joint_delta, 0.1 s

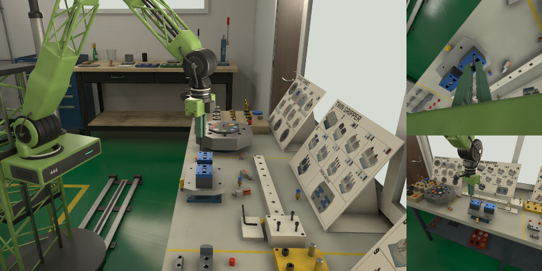R joints -1 28 106 1 46 -169, 786 20 166, 0 1 -100, 17 99 1, 9. Torso joints 580. Camera 1154 -875 535, -35 87 -35, 93 37 0

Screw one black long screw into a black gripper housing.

R500501503500496500499
